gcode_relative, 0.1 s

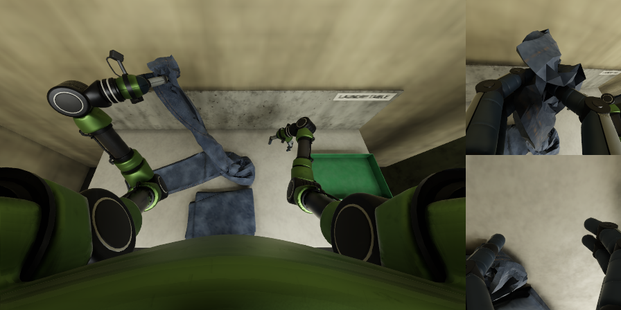R 591 -287 143, 0 0 -100, -35 -94 0, 99, tips 0 -59 146, 12 58 147, -12 57 147. L 553 229 643, 82 -44 -38, -33 -89 31, 0, tips 0 8 142, 12 -11 145, -12 -8 144. Base. Head 0 63. Camera 98 0 984, 45 0 -89, 0 -100 0

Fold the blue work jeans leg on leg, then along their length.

T1 G91 G1 X0.0 Y0.0 Z0.0 A0.0 B0.0 C0.0 S99.5
T2 G91 G1 X3.0 Y-7.1 Z17.8 A-0.6 B-1.9 C-1.0 S0.0
